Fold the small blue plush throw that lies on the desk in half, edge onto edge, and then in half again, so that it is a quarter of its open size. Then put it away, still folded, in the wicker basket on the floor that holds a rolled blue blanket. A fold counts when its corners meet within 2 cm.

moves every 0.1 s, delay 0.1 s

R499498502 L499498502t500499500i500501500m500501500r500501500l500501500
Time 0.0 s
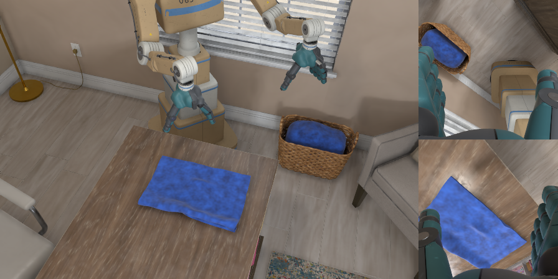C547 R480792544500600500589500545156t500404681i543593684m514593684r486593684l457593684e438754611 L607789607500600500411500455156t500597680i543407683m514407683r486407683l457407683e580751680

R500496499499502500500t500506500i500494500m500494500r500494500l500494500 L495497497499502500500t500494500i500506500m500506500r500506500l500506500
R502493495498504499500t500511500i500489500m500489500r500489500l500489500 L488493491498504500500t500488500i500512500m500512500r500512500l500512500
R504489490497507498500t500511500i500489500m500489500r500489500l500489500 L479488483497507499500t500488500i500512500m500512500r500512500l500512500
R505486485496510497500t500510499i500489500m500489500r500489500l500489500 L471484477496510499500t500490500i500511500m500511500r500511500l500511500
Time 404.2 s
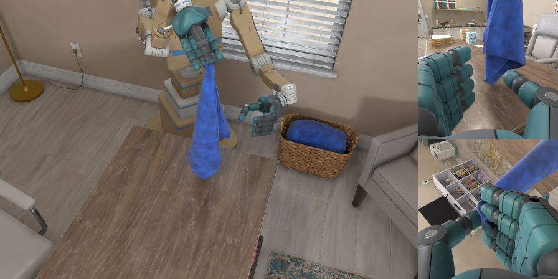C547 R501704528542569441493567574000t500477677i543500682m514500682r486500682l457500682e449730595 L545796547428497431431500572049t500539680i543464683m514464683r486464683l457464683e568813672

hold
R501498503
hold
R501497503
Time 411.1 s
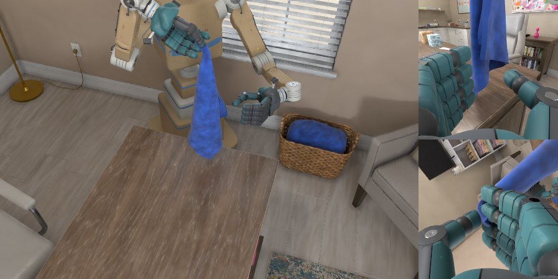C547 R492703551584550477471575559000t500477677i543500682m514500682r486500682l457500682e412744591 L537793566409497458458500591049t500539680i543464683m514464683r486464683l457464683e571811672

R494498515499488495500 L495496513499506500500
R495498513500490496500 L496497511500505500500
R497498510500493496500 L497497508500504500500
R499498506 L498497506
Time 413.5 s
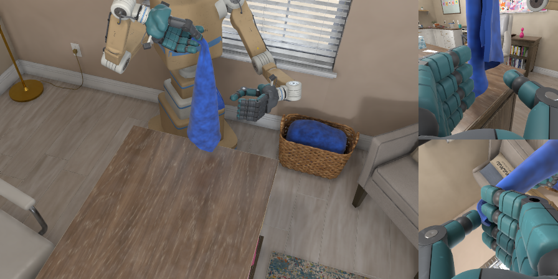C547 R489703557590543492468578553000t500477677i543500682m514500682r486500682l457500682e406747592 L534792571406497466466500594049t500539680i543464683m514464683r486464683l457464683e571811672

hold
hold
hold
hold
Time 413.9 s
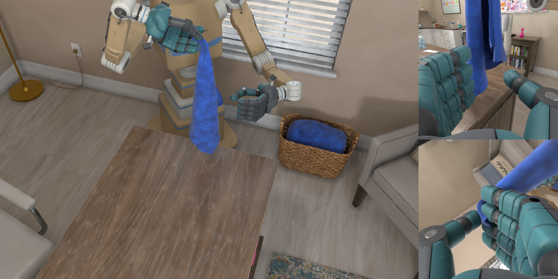C547 R489703557590543492468578553000t500477677i543500682m514500682r486500682l457500682e406747592 L534792571406497466466500594049t500539680i543464683m514464683r486464683l457464683e571811672

hold
hold
hold
hold
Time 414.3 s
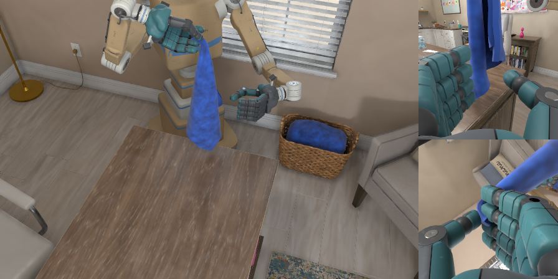C547 R489703557590543492468578553000t500477677i543500682m514500682r486500682l457500682e406747592 L534792571406497466466500594049t500539680i543464683m514464683r486464683l457464683e571811672

hold
hold
hold
hold
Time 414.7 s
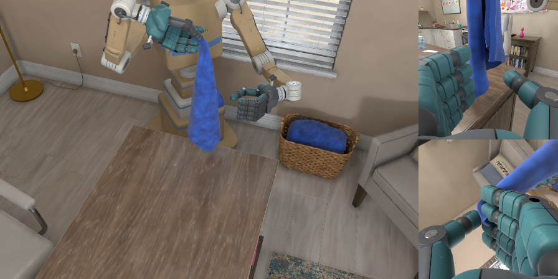C547 R489703557590543492468578553000t500477677i543500682m514500682r486500682l457500682e406747592 L534792571406497466466500594049t500539680i543464683m514464683r486464683l457464683e571811672

hold
hold
hold
hold
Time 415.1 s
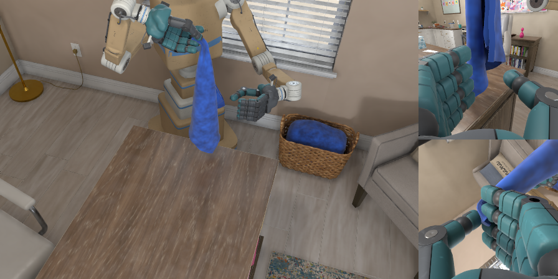C547 R489703557590543492468578553000t500477677i543500682m514500682r486500682l457500682e406747592 L534792571406497466466500594049t500539680i543464683m514464683r486464683l457464683e571811672

hold
hold
hold
hold
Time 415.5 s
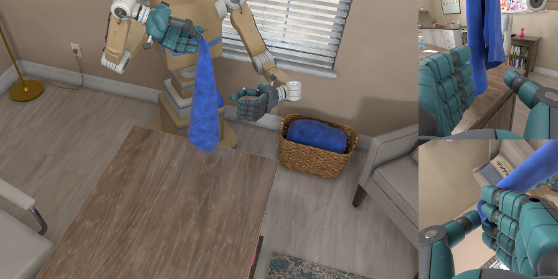C547 R489703557590543492468578553000t500477677i543500682m514500682r486500682l457500682e406747592 L534792571406497466466500594049t500539680i543464683m514464683r486464683l457464683e571811672

hold
hold
hold
hold
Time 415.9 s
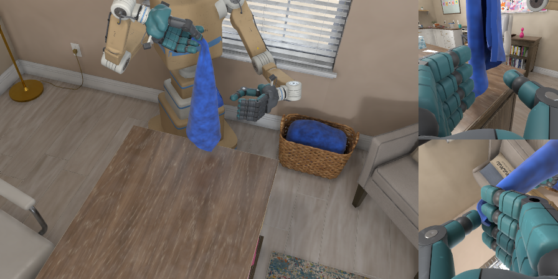C547 R489703557590543492468578553000t500477677i543500682m514500682r486500682l457500682e406747592 L534792571406497466466500594049t500539680i543464683m514464683r486464683l457464683e571811672

hold
hold
hold
hold
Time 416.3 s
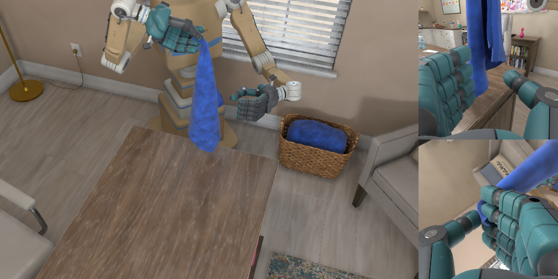C547 R489703557590543492468578553000t500477677i543500682m514500682r486500682l457500682e406747592 L534792571406497466466500594049t500539680i543464683m514464683r486464683l457464683e571811672

hold
hold
hold
hold
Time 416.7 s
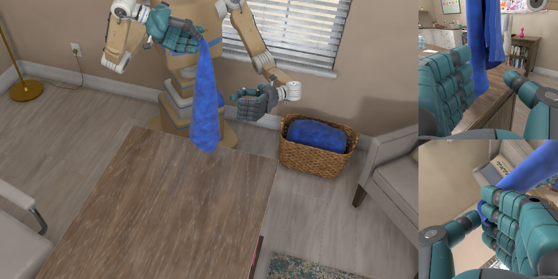C547 R489703557590543492468578553000t500477677i543500682m514500682r486500682l457500682e406747592 L534792571406497466466500594049t500539680i543464683m514464683r486464683l457464683e571811672

hold
hold
hold
hold
hold
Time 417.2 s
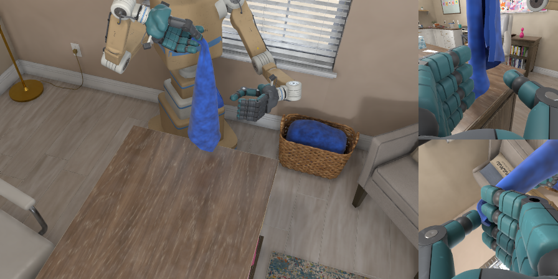C547 R489703557590543492468578553000t500477677i543500682m514500682r486500682l457500682e406747592 L534792571406497466466500594049t500539680i543464683m514464683r486464683l457464683e571811672

hold
hold
hold
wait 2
L492495502
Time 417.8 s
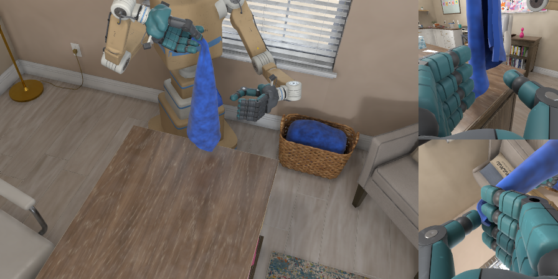C547 R489703557590543492468578553000t500477677i543500682m514500682r486500682l457500682e406747592 L534792571406497466466500594049t500539680i543464683m514464683r486464683l457464683e571811672

L484492502t500495499i500502500m500502500r500502500l500502500
L479491501t500498500
L479492500t500495499
L480493499t500489497i500505499m500505499r500505499l500505499
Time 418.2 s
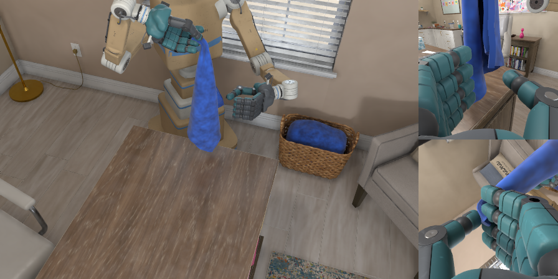C547 R489703557590543492468578553000t500477677i543500682m514500682r486500682l457500682e406747592 L527790571406497466466500594046t500537680i543465683m514465683r486465683l457465683e567813671

L482494498t500498500i500501500m500501500r500501500l500501500
L485496498t500494499i500503500m500503500r500503500l500503500
R500498503 L488496499t500504501i500500501m500500501r500500501l500500501
L490497499t500504501
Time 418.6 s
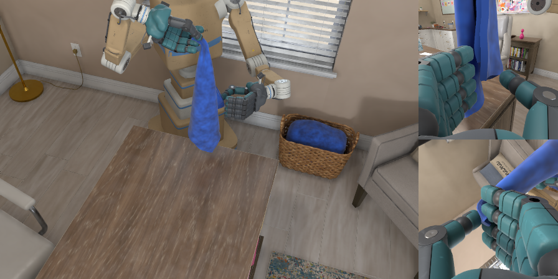C547 R489703557590543492468578553000t500477677i543500682m514500682r486500682l457500682e406747592 L520788570406497466466500594038t500532679i543468683m514468683r486468683l457468683e563814670

L490497499i500499500m500499500r500499500l500499500
L489497498
L490497498
hold
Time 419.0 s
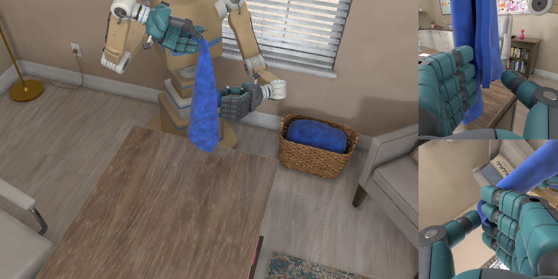C547 R489703557590543492468578553000t500477677i543500682m514500682r486500682l457500682e406747592 L515787568406497466466500594042t500535680i543467684m514467684r486467684l457467684e560814668

L499498502
hold
hold
hold
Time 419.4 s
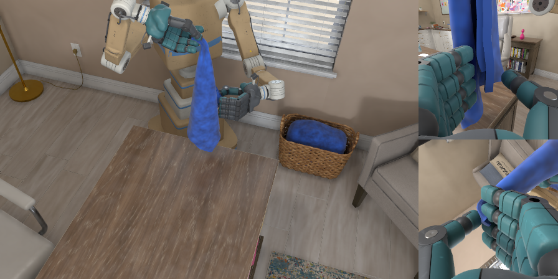C547 R489703557590543492468578553000t500477677i543500682m514500682r486500682l457500682e406747592 L514787568406497466466500594043t500536680i543467683m514467683r486467683l457467683e559814668

hold
hold
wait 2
L504499500t500499500i500502500m500502500r500502500l500502500
L506500498t500496500i500505500m500505500r500505500l500505500
